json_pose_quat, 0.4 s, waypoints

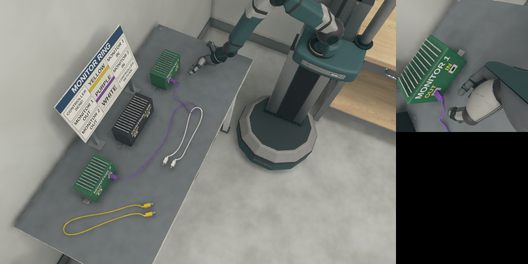R 352 -540 101, 82 -44 -38, -56 -47 -68, 15, tips 15 26 124, 16 69 126, 7 43 74. Base. Camera 1293 -101 1454, -43 -17 -89, -43 90 3
{"arm": {"position": [0.352, -0.540, 0.101], "rotation": [0.091, -0.658, 0.505, -0.551], "gripper": 0.015, "thumb": [0.015, 0.026, 0.124], "index": [0.016, 0.069, 0.126], "middle": [0.007, 0.043, 0.074]}, "base": [0.000, 0.000, 0.000]}

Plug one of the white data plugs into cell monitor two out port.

{"arm": {"position": [0.385, -0.506, 0.107], "rotation": [0.060, -0.782, 0.353, -0.510], "thumb": [0.016, 0.025, 0.124], "index": [0.015, 0.068, 0.126], "middle": [0.007, 0.044, 0.073]}}
